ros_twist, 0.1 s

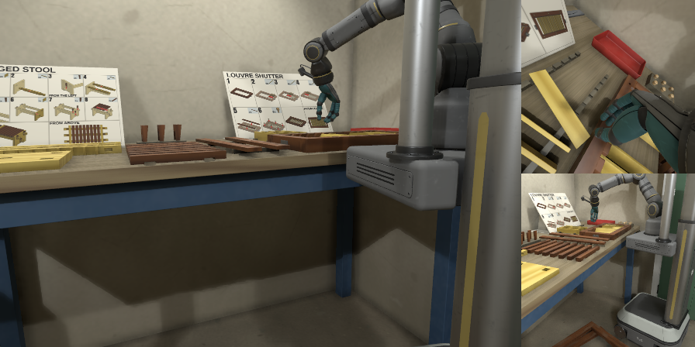R 498 137 880, 9 29 -95, 21 -94 -27, 14, tips 13 26 105, 18 53 105, 4 53 105. Base. Camera -605 500 893, 98 -13 -17, -14 -99 -2

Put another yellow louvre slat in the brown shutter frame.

twist: {linear: {x: 0.154, y: 0.130, z: -0.006}, angular: {x: -0.45, y: -0.04, z: -0.01}}
gripper: {position: 0.014}
thumb: {thumb_x: 0.000, thumb_y: 0.000, thumb_z: 0.000}
index: {index_x: 0.000, index_y: 0.000, index_z: 0.000}
middle: {middle_x: 0.000, middle_y: 0.000, middle_z: 0.000}
cmd_vel: {linear: {x: 0.000, y: 0.000}, angular: {z: 0.00}}
